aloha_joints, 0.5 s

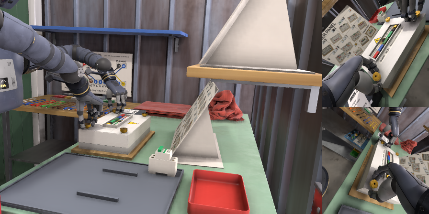R joints 116 33 -123 118 103 -28 0, 434 -16 923, 0 0 -100, 25 97 0, 34, tips 15 22 124, 24 71 125, 6 71 125, -10 40 66, -22 39 59. L joints 118 74 -123 124 82 -46 18, 467 257 922, -1 0 -100, -83 56 1, 33, tips 15 -22 124, 23 -71 125, 6 -71 125, -10 -40 66, -22 -39 59. Torso joints 625. Base. Camera 774 -968 1192, -8 98 -19, 99 9 5
[2.053, 1.299, -2.141, 2.162, 1.433, -0.799, 0.313, 0.35, 0.015, -0.022, 0.124, 0.023, -0.071, 0.125, 0.006, -0.071, 0.125, -0.010, -0.040, 0.066, -0.022, -0.039, 0.059, 2.033, 0.576, -2.138, 2.051, 1.795, -0.493, -0.004, 0.35, 0.015, 0.022, 0.124, 0.024, 0.071, 0.125, 0.006, 0.071, 0.125, -0.010, 0.040, 0.066, -0.022, 0.039, 0.059, 0.625, 0.000, 0.000, 0.000]

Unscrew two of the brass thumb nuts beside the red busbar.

[1.778, 1.253, -1.844, 1.914, 2.017, -0.958, -0.718, 0.35, 0.015, -0.022, 0.124, 0.023, -0.071, 0.125, 0.006, -0.071, 0.125, -0.010, -0.040, 0.066, -0.022, -0.039, 0.059, 1.932, 0.564, -1.978, 2.217, 1.069, -0.884, 1.189, 0.36, 0.015, 0.022, 0.124, 0.024, 0.071, 0.125, 0.006, 0.071, 0.125, -0.010, 0.040, 0.066, -0.022, 0.040, 0.059, 0.625, 0.000, 0.000, 0.000]
